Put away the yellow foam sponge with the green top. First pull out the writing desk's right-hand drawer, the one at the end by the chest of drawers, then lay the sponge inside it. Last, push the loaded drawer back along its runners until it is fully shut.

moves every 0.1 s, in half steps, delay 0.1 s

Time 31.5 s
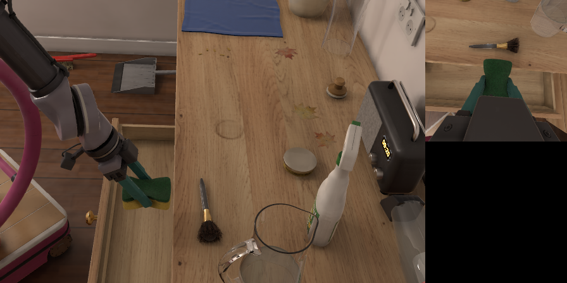C544 R483706417550587502504500400045e397571423

R483532501
R487530501500500500497
R492528502
R494524501500500500497
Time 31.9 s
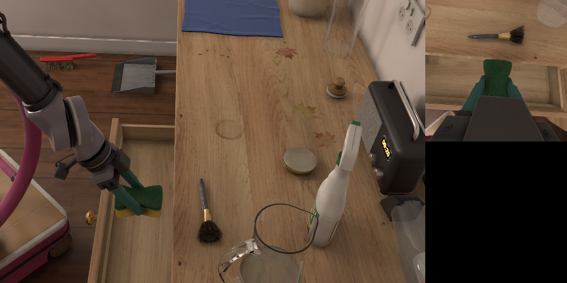C544 R480714417550587502504500400045e396576420

R496516500
R497506499499500498497
hold
R498496501500500500500
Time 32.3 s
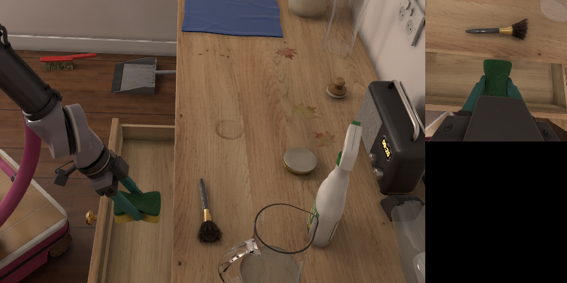C544 R479717417550587502504500400044e396579418

R498496501
hold
hold
R498504501
R498510501500500500497
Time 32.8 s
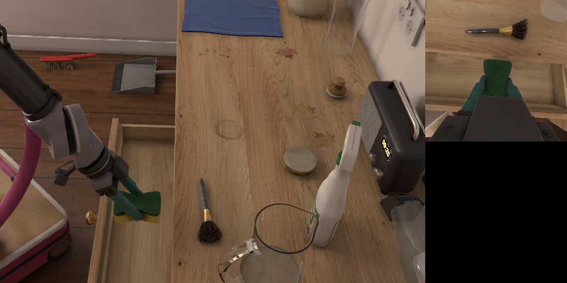C544 R479717417550587502504500400044e396579419

R497518499
R497522499
R496528502
R498530501
